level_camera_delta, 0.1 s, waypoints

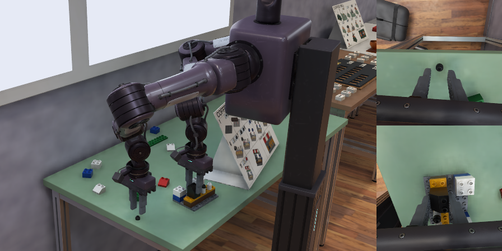R 50 852 1450, 0 100 0, -75 0 66, 31. L -124 875 1354, 0 100 0, -75 0 66, 29. Base. Camera 917, 1 40 92, 100 -4 0

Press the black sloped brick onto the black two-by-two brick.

R500500500500498500510 L500500500500500500500 B500500500
